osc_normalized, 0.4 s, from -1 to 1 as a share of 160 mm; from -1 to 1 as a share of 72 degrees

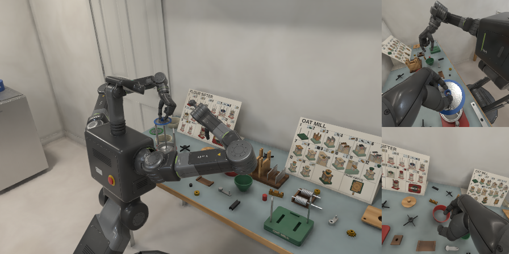R 418 -164 262, 9 33 -94, 97 -26 0, 18, tips 15 24 124, 15 70 126, 6 43 74, -10 40 66, -21 39 59. L 378 151 281, -48 -3 -88, -4 100 -2, 7, tips 17 -31 124, 15 -62 125, 7 -44 66, -10 -41 59, -22 -40 54. Base. Camera -560 -1044 991, 61 64 -46, 70 -71 -6

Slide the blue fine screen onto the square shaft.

[0.000, 0.000, 0.000, 0.000, 0.000, 0.000, 0.63, 0.000, 0.000, 0.000, 0.000, 0.000, 0.000, 0.000, 0.000, 0.000, 0.000, 0.000, 0.000, 0.000, 0.000, 0.000, 0.005, -0.046, -0.021, 0.000, 0.000, 0.000, 1.00, 0.000, 0.000, 0.000, 0.000, 0.000, 0.000, 0.000, 0.000, 0.000, 0.000, 0.000, 0.000, 0.000, 0.000, 0.000, 0.000, 0.000, 0.000]
